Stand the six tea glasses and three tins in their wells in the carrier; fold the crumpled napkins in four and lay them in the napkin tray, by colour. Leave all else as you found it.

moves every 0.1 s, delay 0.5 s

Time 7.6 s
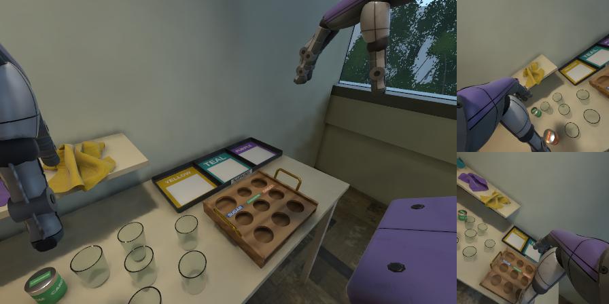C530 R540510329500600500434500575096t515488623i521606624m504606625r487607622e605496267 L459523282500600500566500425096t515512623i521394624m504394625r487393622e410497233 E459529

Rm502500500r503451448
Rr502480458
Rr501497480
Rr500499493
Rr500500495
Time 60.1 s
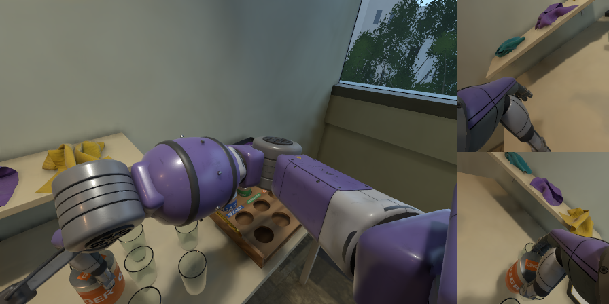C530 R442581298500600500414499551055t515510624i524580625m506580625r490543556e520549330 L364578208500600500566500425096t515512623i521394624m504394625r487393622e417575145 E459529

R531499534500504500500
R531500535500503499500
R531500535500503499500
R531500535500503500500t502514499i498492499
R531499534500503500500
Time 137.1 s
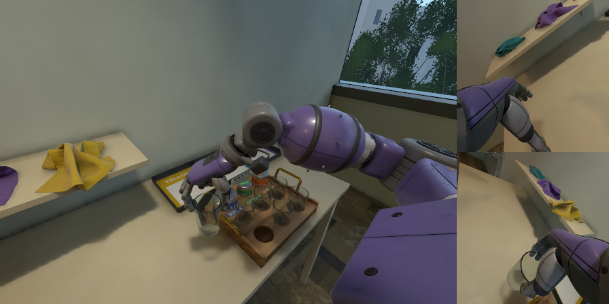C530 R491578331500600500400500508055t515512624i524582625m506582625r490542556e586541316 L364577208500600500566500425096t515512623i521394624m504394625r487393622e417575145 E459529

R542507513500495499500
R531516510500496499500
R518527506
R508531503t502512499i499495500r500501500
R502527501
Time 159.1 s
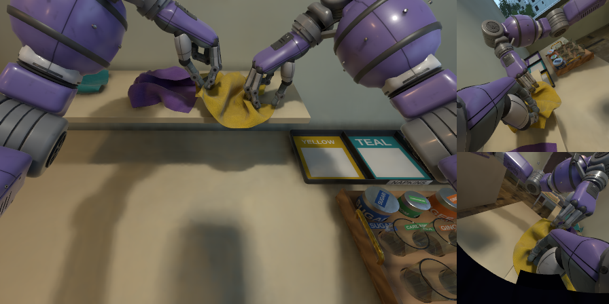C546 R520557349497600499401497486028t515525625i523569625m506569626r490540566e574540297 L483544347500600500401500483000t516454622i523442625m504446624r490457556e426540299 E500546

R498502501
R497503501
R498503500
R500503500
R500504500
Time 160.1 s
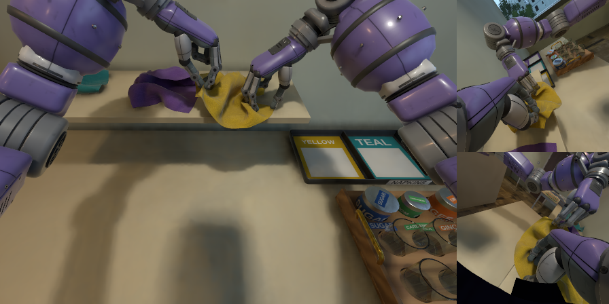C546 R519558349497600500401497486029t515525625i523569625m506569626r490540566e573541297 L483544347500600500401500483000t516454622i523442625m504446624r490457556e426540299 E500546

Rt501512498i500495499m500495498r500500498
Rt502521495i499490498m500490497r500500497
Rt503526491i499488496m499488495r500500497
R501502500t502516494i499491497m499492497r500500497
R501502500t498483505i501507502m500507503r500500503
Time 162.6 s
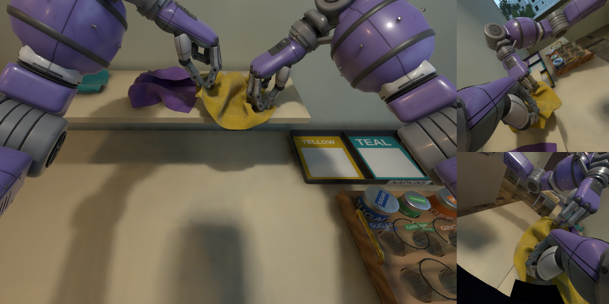C546 R519559349497600500401497486000t515543624i524554626m506552625r490540566e573541297 L483544347500600500401500483000t516454622i523442625m504446624r490457556e426540299 E500546

Rt503531484i494484493m499484491r500500497 L487500498
Rr500500497 L485499496
Rm500488492r500500497 L484499496
Rt503521489i493489495m500492495r500500497 L484500497e486498495
Rt503520489r500500497 L486500497e485496494
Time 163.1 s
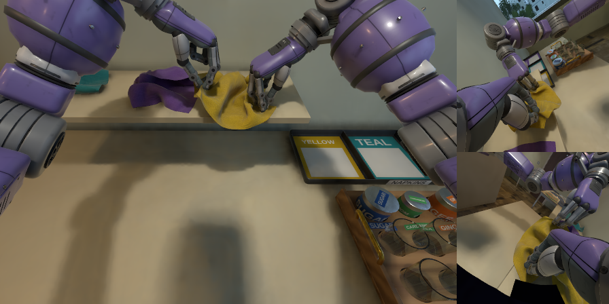C546 R519559349497600500401497486000t515546624i525551626m506550625r490540565e573541297 L482544347500600500401500483000t516454622i523442625m504446624r490457556e425540299 E500546

Rr500501497 L488500497e487496495
L491500498t503478488
Rr500501498 L493500499
Rr500501499
Rr500501499 L499500500
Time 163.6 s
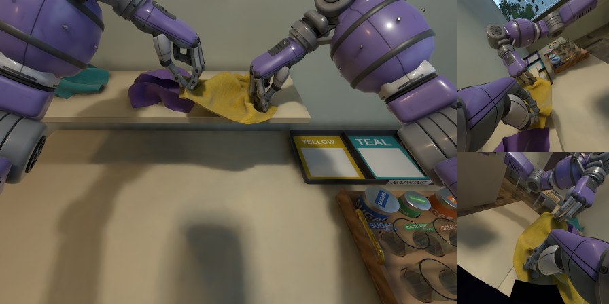C546 R519559349497600500401497486000t516555621i526547625m505540620r490540559e573541297 L473543345500600500401500483000t516454622i523442625m504446624r490457556e418540296 E500546

Rr499501499
hold
hold
Rr500501500 L500500500
R501497500500498501500t503516491i495492496m500497498r500500501
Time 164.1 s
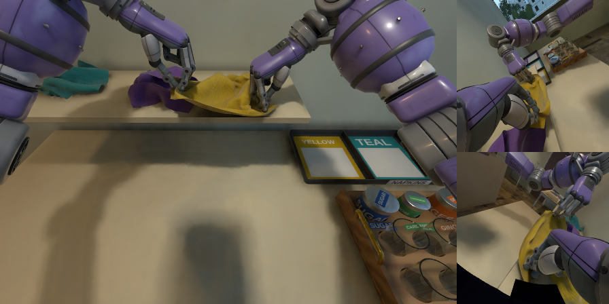C546 R519559349497600500401497486000t515555621i526547625m505540620r490542557e573541297 L470543344500600500401500483000t516454622i523442625m504446624r490457556e415540295 E500546

R502492500500497501500t501504497i496497498m500502501r501499505
R503489501500496502500t500486503i498507501m501512504r501497509
R505489501500495502500i500506501m501511505
R506492501500495501500t500481504i500508501m501514504r500499505
R505496501500497501500t499484505i501505501m501513506
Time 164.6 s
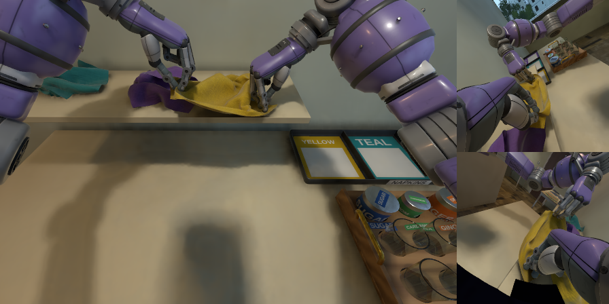C546 R519559349497600500401497486000t515555621i526547625m505540620r489543556e573541297 L470543344500600500401500483000t516454622i523442625m504446624r490457556e415540295 E500546

R505498501499498501500t499479505i501510501m501517506
R506500501499498501500t500482506i500508502m501515507
R506500501500497501500t499477506i501512502m501520507
R506500501t500481507i500508503m501516508
R504499501500499500500t500475506i501513502m501517507
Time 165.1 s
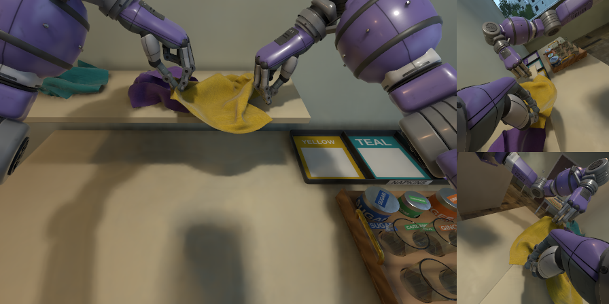C546 R521554350494600499403494478000t515554619i524550624m505542618r490540565e572538298 L470543344500600500401500483000t516454622i523442625m504446624r490457556e415540295 E500546

R503500501500499500500t500474506i500517502m501522508
Rt500467506i501521502m501528508
Rt498472504i499516501
Rm500513501
hold
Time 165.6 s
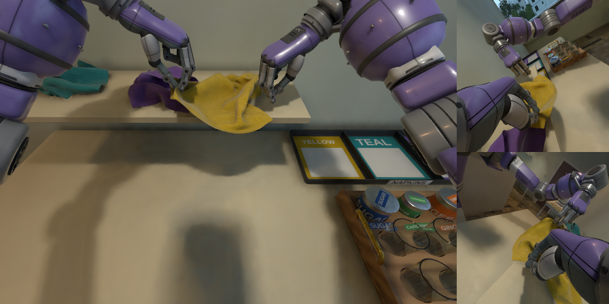C546 R524554350492600498404492474000t515554618i524552623m505544617r490540566e572537298 L470543344500600500401500483000t516454622i523442625m504446624r490457556e415540295 E500546

Ri500501500
hold
hold
R501498497501503503500
R503496494502506505500
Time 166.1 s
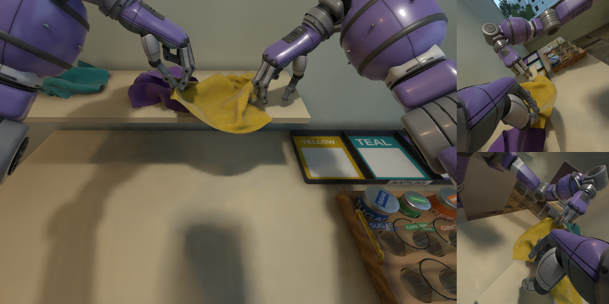C546 R525554350492600498404492474042t515518624i523576625m506575625r490540566e572537298 L470543344500600500401500483000t516454622i523442625m504446624r490457556e415540295 E500546

R505496491503509508500
R505495489504510510500t500499500i500501500
R505495489504511511500
R505495488504512511500
R505495487504512512500
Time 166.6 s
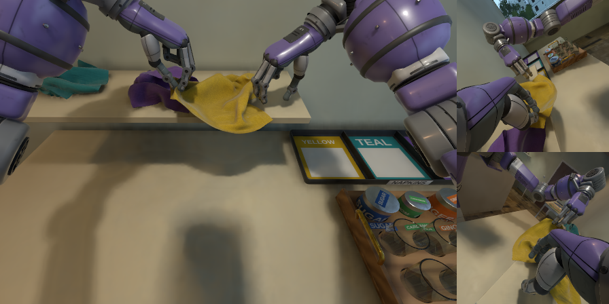C546 R525553349490599500403490476044t515517624i523576625m506577625r490540566e573538298 L470543344500600500401500483000t516454622i523442625m504446624r490457556e415540295 E500546

R505496487504512512500m500501500
R504497488504512512500e524517473
R503498488504512511500
R502500487504512511500
R502501487504512511500t500499500i500501500
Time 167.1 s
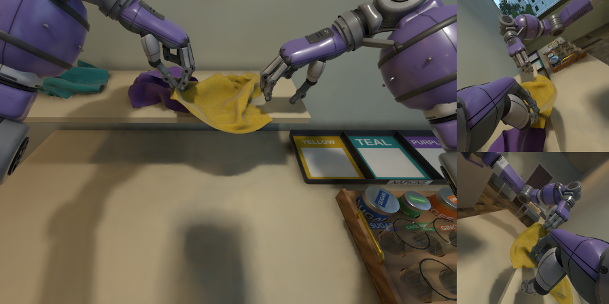C546 R527550344473596511404473495045t515517624i523577625m506577625r490540566e587548289 L470543344500600500401500483000t516454622i523442625m504446624r490457556e415540295 E500546

R501502488504511511500
R500503488504511511500
R499505487505512511500
R499506487505512511500m500501500
R499507487504512512500
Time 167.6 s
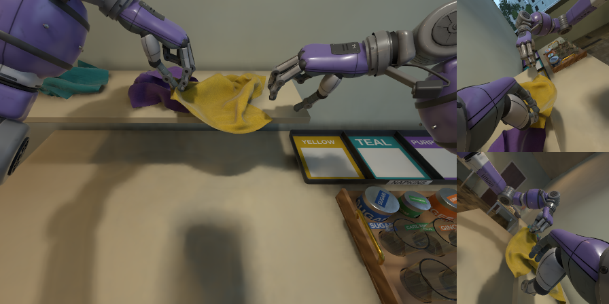C546 R528549338458586527413453514046t515516624i523577625m506577625r490540566e600558273 L470543344500600500401500483000t516454622i523442625m504446624r490457556e415540295 E500546

R498507488504511511500
R498504493503506506500
R499501498501502502500
R500501500
hold
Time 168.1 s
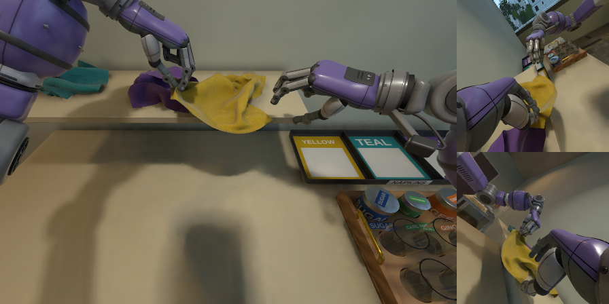C546 R528550331449573545430434527047t515516624i524578625m506578625r490540566e608566255 L470543344500600500401500483000t516454622i523442625m504446624r490457556e415540295 E500546

hold
R499504497502505504500i500501500
R497508494503510509500
R495509493504512511500
R495509495505512511500t500499500m500501500
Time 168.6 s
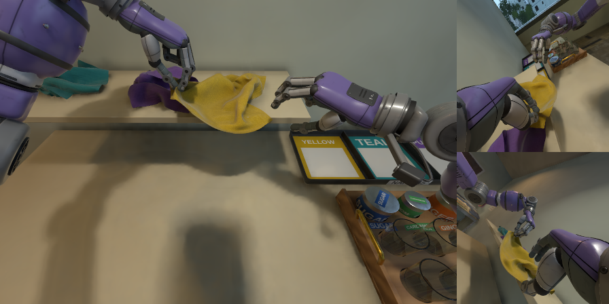C546 R527552329447567552438428530047t515516624i524578625m506578625r490540566e609569246 L470543344500600500401500483000t516454622i523442625m504446624r490457556e415540295 E500546

R495510498505512511500
R494511500504512511500
R494510502504511509500
R494509502503509508500
R496507502503507506500
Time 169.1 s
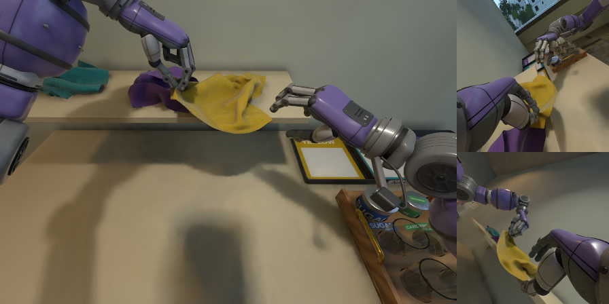C546 R526554327447558562452419535048t515516624i524579625m506578625r490540566e606576239 L470543344500600500401500483000t516454622i523442625m504446624r490457556e415540295 E500546

R497505502502506504500
hold
R499501500500501501500
hold
hold
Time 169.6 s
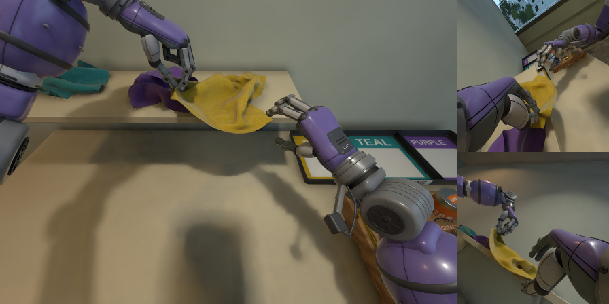C546 R523559328451544576475410536049t515515624i524579625m506579625r490540566e585596228 L470543344500600500401500483000t516454622i523442625m504446624r490457556e415540295 E500546

R497500505
R493501510
R489500514
R488500515
R490500514
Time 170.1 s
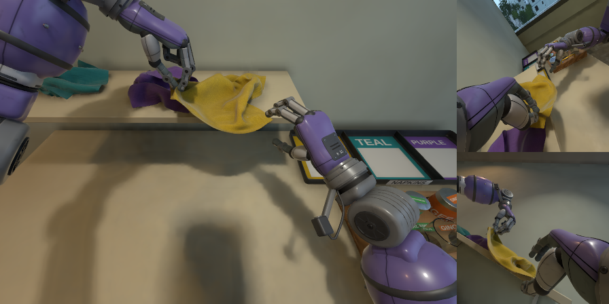C546 R522560328454541579479409535049t515515624i524579625m506579625r490540566e578600225 L470543344500600500401500483000t516454622i523442625m504446624r490457556e415540295 E500546

R491500512
R493500509
R495500506
R498500503
hold
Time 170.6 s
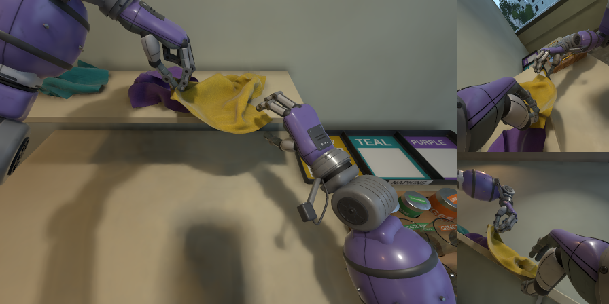C546 R517560335453541578479409535049t515515624i524579625m506579625r490540566e572602233 L470543344500600500401500483000t516454622i523442625m504446624r490457556e415540295 E500546

hold
Rt500505500i500495500m500495500
hold
Rt500505500i500495500m500495500
Rt501500500i500499500m501500500
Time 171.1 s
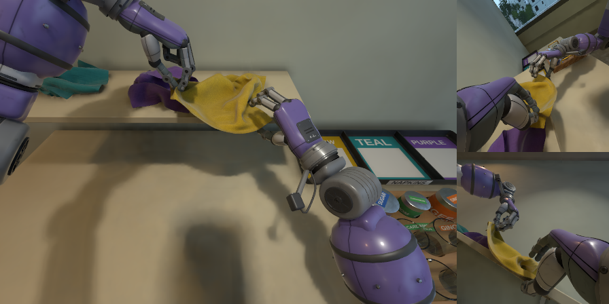C546 R515560338454541578479409535049t515515624i524579625m506579625r490540566e569602236 L470543344500600500401500483000t516454622i523442625m504446624r490457556e415540295 E500546

Rt501507499i500496499m500497499r500500499
Rt500501500i500498500m500498500r500500501
Rt500504500i500498500r499500500
Rt500511498i500494499m500494499r500500498
R500499500t499503500i500496500m500496500r501500500
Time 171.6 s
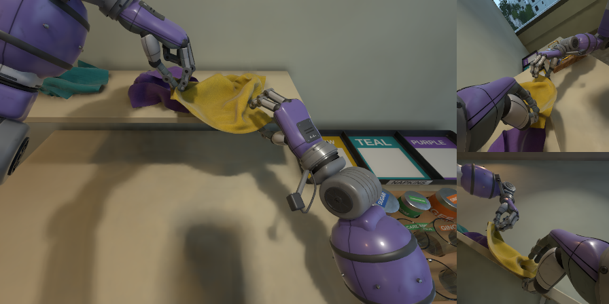C546 R515560338454541578479409535039t515520624i523573625m506574625r490540566e569602236 L470543344500600500401500483000t516454622i523442625m504446624r490457556e415540295 E500546

Rt499502501i500497501m500496501r500500501
R500499501t500500501i500498501m500497501
Rt500503500i500496500m500496500
R500500500t501508498i500495499m500495498r500500499
Rt500501500i500498500m500498500r501500500
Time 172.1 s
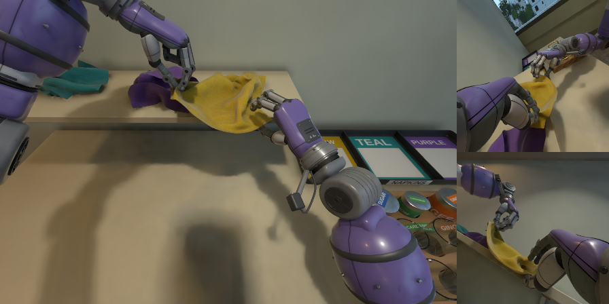C546 R515560338454541578479409535023t515529623i524567624m506568624r490540565e569602236 L470543344500600500401500483000t516454622i523442625m504446624r490457556e415540295 E500546

Rt500504499i500498499m500498499r500500499
Rt501510497i499495498m500495498r500500497
Rt500501501i500496501m500496501r500500501
R500499500t499499502i500499502
Rt499498502i501498501m500498501r500500502
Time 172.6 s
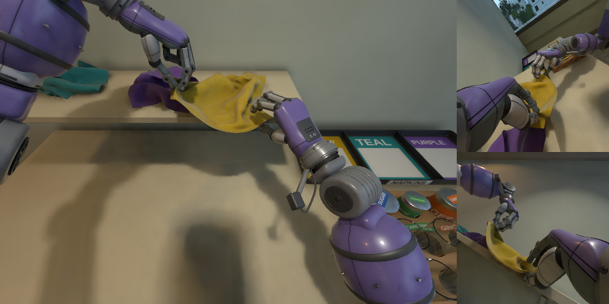C546 R515560338454541578479409535016t516532623i524563625m506563624r490540566e569602236 L470543344500600500401500483000t516454622i523442625m504446624r490457556e415540295 E500546

Rt500503501i500494500m500495500
Rt500505500i500494500m500495500
Rt500505500i500494500m500495500
Rt500506500i500493499m500495500
Rt500505500i500493498m500495500
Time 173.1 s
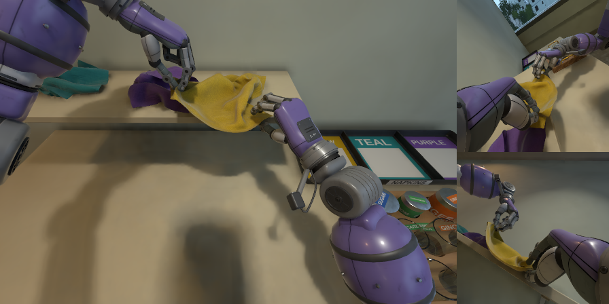C546 R515559338454541578479409535010t515534624i523559626m506559626r490540566e569602236 L470543344500600500401500483000t516454622i523442625m504446624r490457556e415540295 E500546

Rt500507499m500494499
R500499500t500507499i499497499m500496499
Rt501516494i497493498m499493496r500500498
Rt503527488i495487495m498487492r500500497
Rt504535482i494483492m498483489r500500497
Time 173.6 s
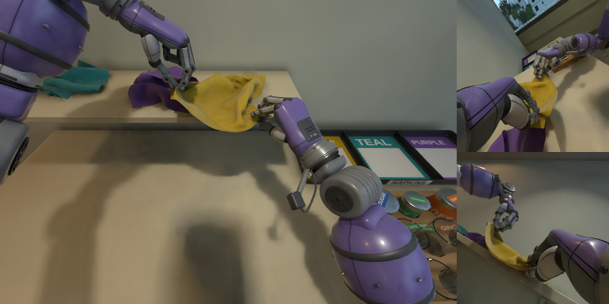C546 R515559338454541578479409535000t515539626i525551626m506552626r490540566e569602236 L470543344500600500401500483000t516454622i523442625m504446624r490457556e415540295 E500546

Rm498484490r500500497
Rr500500497
Rt505532484r500500497
R500501500r500500497
R502495500498499498500r500501497
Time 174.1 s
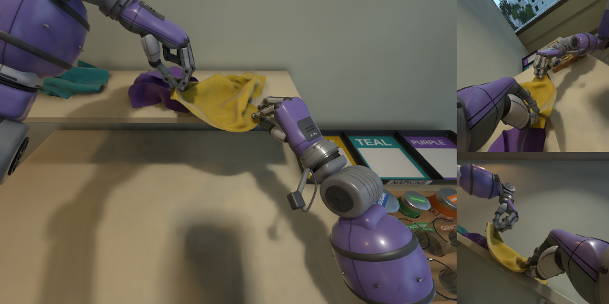C546 R515559338453541579479409535000t514541625i524548625m506550625r490540564e569602237 L470543344500600500401500483000t516454622i523442625m504446624r490457556e415540295 E500546

R504491500495498497500r500501497
R506486499493498496500
R507482498491498494500r500501498
R508482498491498494500
R506485498492498495500r500502499
